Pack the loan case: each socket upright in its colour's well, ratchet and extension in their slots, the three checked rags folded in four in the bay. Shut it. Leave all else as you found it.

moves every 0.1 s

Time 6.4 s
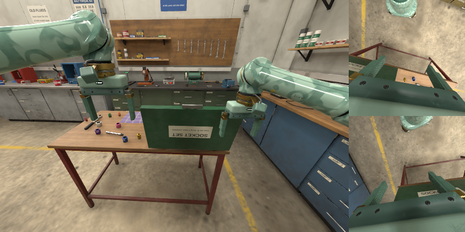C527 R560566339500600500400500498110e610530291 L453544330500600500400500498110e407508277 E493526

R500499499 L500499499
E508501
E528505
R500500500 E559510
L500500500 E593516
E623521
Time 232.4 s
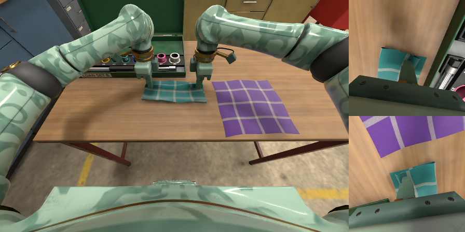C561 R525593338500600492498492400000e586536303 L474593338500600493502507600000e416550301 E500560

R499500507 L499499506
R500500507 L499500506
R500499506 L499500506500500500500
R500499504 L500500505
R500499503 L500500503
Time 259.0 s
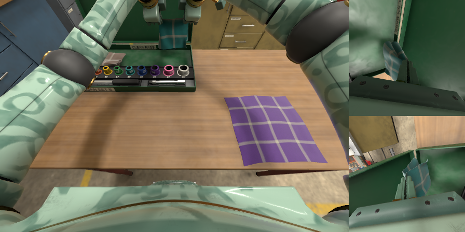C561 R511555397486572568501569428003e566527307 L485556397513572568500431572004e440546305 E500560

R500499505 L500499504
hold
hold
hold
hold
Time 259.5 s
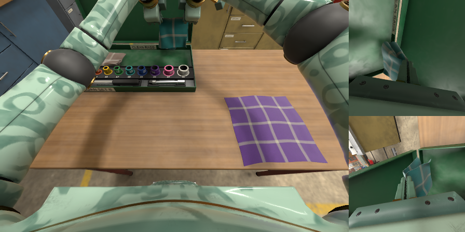C561 R511555399486571569501570429003e566527307 L485556399513570570500430571004e440546305 E500560

hold
hold
hold
hold
hold
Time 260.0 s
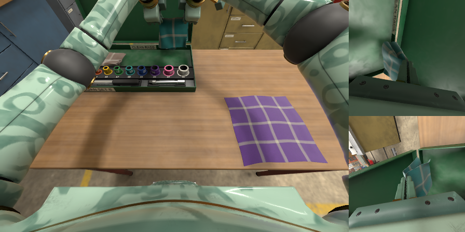C561 R511555399486571569501570429003e566527307 L485556399513571570500430571004e440546305 E500560

hold
hold
hold
hold
hold
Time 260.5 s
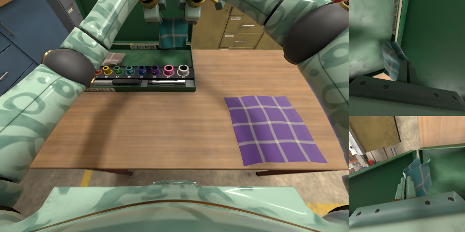C561 R511555399486571569501570429003e566527307 L485556399513571570500430571004e440546305 E500560

hold
R500501503501500501500 L502499504501500499500
R501502507502500501500 L503500508502500499500
R502505510502500501500 L503504511
R502506511503500500500 L503508512503500500500
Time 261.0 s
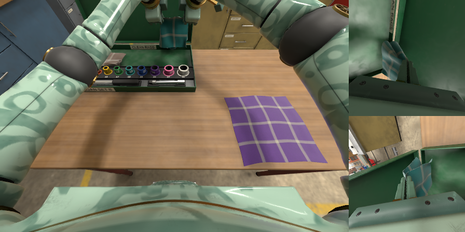C561 R512557402485569571500571430003e564529307 L486557402514569571499429570004e442544305 E500560

R502509509 L502510510
R501512505502500500500 L501511506502500500500
R500512501 L500511501
R499511497 L499511497
R498510494 L498509495
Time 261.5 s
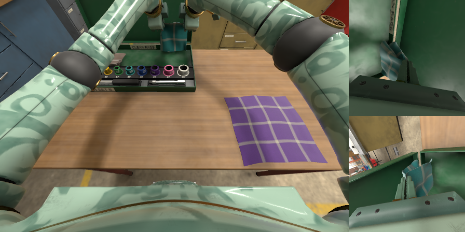C561 R511563404485568572500573432003e564532307 L486563404514568572499427568004e443547305 E500560

R497509492499500500500 L497508493
R497508491498500500500 L497507491498500500500
R497507490497500500500 L497506489497500500500
R497506488496500500500e503498500 L498505488496500500500
R498506486496500500500e506497499 L499505487496500500500
